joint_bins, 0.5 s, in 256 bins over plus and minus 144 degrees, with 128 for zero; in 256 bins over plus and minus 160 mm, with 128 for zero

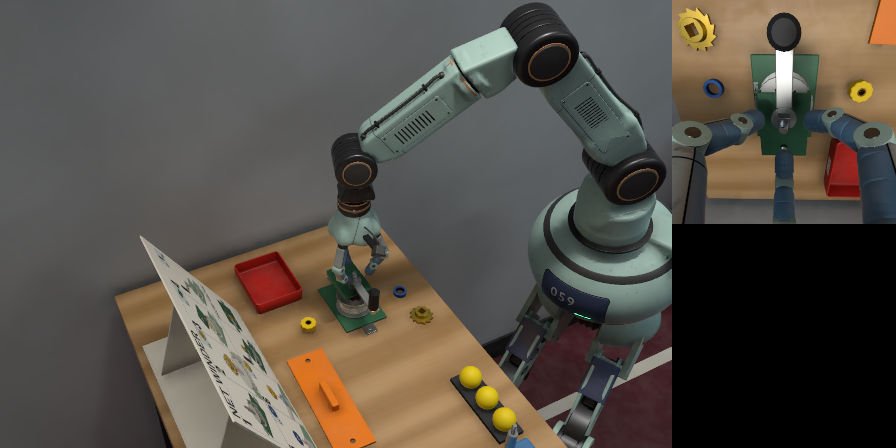R joints 38 26 97 8 51 9, 385 -311 108, -1 1 -100, 61 -79 -1, 39, tips 0 -27 147, 23 14 146, -24 14 146. Torso joints 221. Base. Camera 1207 342 1118, -58 -49 -65, -65 76 0

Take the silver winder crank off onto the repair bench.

128 130 129 128 125 128 71 128 128 128 128 128 128 128 128 128 128 128 128 128
